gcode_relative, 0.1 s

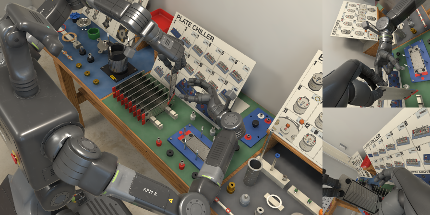R 502 -112 220, -47 88 -6, 88 45 -16, 77, tips 15 1 124, 24 93 125, 6 93 125, -10 40 66, -21 39 60. L 472 -65 303, 26 14 -95, -48 88 0, 0, tips 15 -41 124, 24 -55 125, 6 -55 125, -10 -42 56, -22 -41 51. Base. Camera -105 -747 1103, 41 53 -75, 79 -61 0

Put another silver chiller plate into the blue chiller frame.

T1 G91 G1 X-2.7 Y5.7 Z1.6 A0.8 B0.2 C0.1 S77.1
T2 G91 G1 X0.4 Y-0.4 Z0.9 A0.0 B-0.2 C0.6 S0.0
